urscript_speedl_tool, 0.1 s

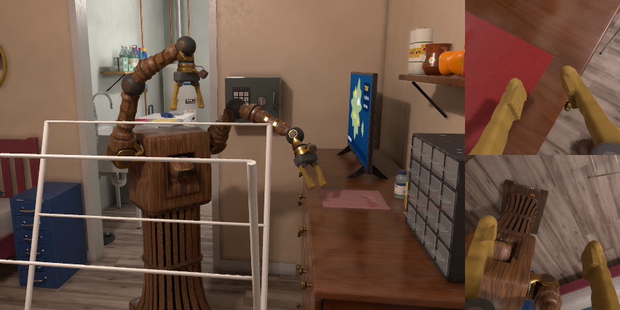R -164 133 1519, 0 100 0, -80 0 -59, 100. L 316 430 1524, 34 80 -50, -83 0 -56, 43. Camera 1427, 0 20 98, 100 1 0

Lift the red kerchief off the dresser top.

speedl(in_tool([0.000, 0.000, 0.000, 0.00, 0.00, 0.00]), a=5) # right
rq_move(0) # right
speedl(in_tool([0.007, -0.010, 0.006, 0.00, 0.00, 0.00]), a=5) # left
rq_move(146) # left
